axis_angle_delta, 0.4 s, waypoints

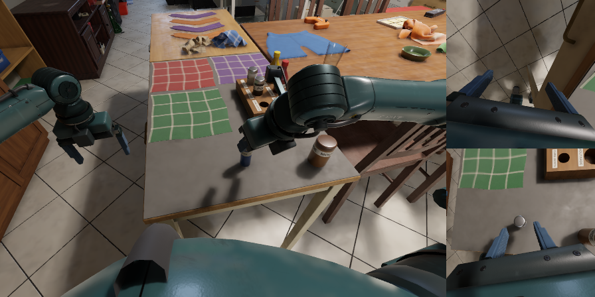R 387 -174 854, 50 8 -86, 17 -99 0, 53. L 543 195 755, 0 0 -100, 0 -100 0, 110. Base. Head -16 48. Camera 105 -22 1180, 64 -18 -74, -27 -96 0

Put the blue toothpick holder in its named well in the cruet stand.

right position: 2.7 0.5 -4.8; rotation: 0.41 0.91 -0.01 0.5
left position: 0.0 0.0 0.0
